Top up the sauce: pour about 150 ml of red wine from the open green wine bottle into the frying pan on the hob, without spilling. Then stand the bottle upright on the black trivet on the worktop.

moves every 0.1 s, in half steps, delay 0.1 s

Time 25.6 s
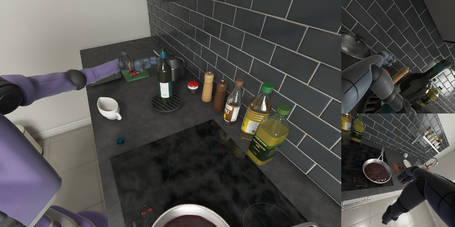C542 R432566263500600500593500465082t517489604i526592607m507592607e382531200 L470607461563500422422500437082t516526595i526393597m507393597e384601418

L494486504
L496492500
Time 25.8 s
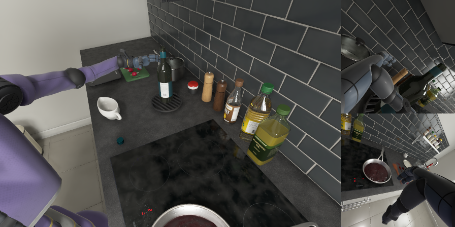C542 R432566263500600500593500464082t517489604i526592607m507592607e382531200 L469605462563500422422500437082t516526595i526393597m507393597e384599419

hold
hold
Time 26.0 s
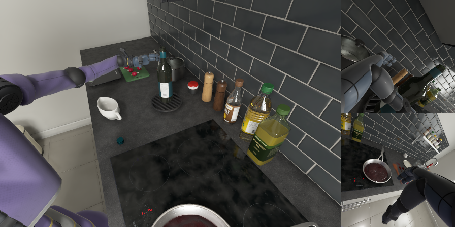C542 R432566263500600500593500464082t517489604i526592607m507592607e382531200 L469604462563500422422500437082t516526595i526393597m507393597e384599419

hold
hold
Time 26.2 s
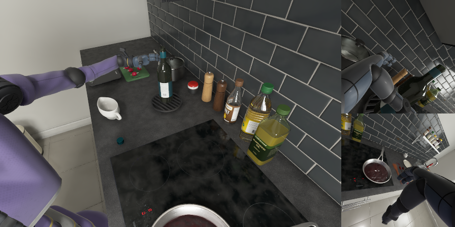C542 R432566263500600500593500465082t517489604i526592607m507592607e382531200 L469604462563500422422500437082t516526595i526393597m507393597e383599419

hold
L498498498
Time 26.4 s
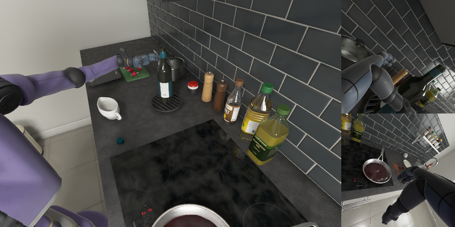C542 R432566263500600500593500465082t517489604i526592607m507592607e382531200 L469604462563500422422500437082t516526595i526393597m507393597e383599419

hold
hold
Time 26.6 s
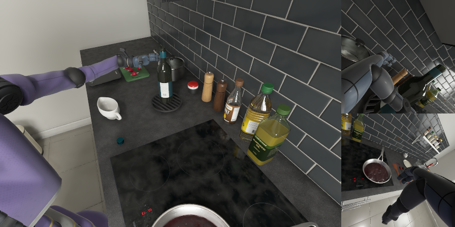C542 R432566263500600500593500465082t517489604i526592607m507592607e382531200 L469605462563500422422500437082t516526595i526393597m507393597e384599419

hold
hold
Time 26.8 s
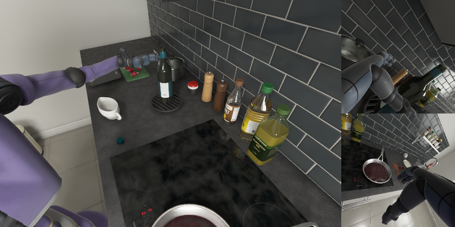C542 R432566263500600500593500465082t517489604i526592607m507592607e382531200 L469605462563500422422500437082t516526595i526393597m507393597e384599419

hold
hold
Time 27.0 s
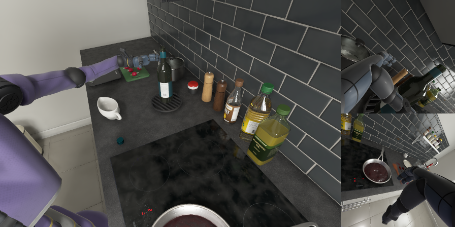C542 R432566263500600500593500465082t517489604i526592607m507592607e382531200 L469605462563500422422500437082t516526595i526393597m507393597e384599419

hold
hold
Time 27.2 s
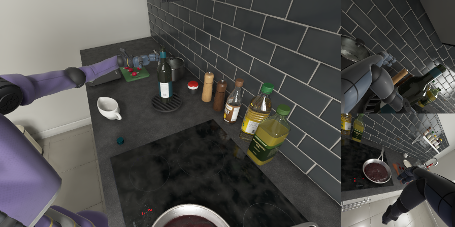C542 R432566263500600500593500465082t517489604i526592607m507592607e382531200 L469605462563500422422500437082t516526595i526393597m507393597e384599419

hold
hold
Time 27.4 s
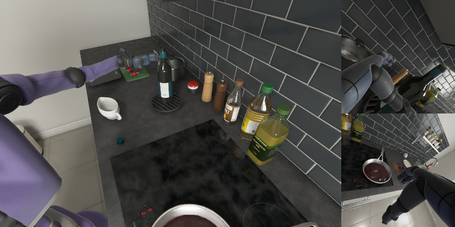C542 R432566263500600500593500465082t517489604i526592607m507592607e382531200 L469605462563500422422500437082t516526595i526393597m507393597e384599419

hold
hold
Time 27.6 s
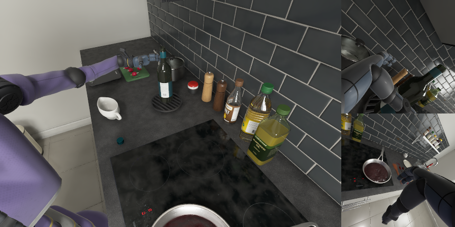C542 R432566263500600500593500465082t517489604i526592607m507592607e382531200 L469605462563500422422500437082t516526595i526393597m507393597e384599419

hold
hold
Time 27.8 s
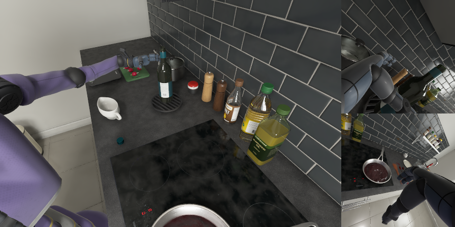C542 R432566263500600500593500465082t517489604i526592607m507592607e382531200 L469605462563500422422500437082t516526595i526393597m507393597e384599419

hold
hold
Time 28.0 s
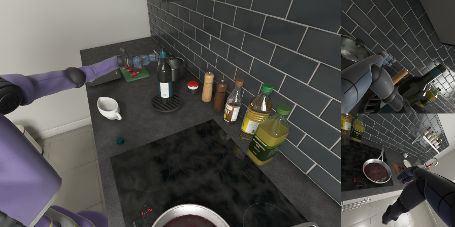C542 R432566263500600500593500464082t517489604i526592607m507592607e382531200 L469605462563500422422500437082t516526595i526393597m507393597e384599419

done
